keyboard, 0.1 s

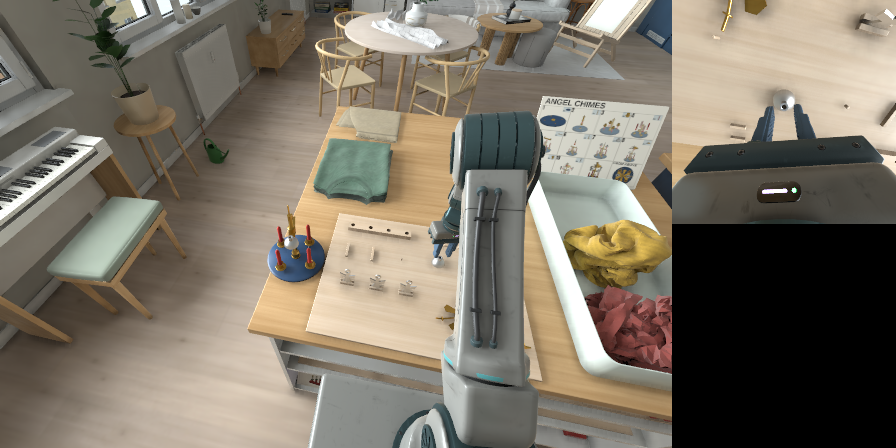R 316 721 534, 0 100 0, -100 0 -8, 28. Base. Head 10 48. Camera 783, 0 74 67, 100 0 0

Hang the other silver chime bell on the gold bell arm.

> f5 s1
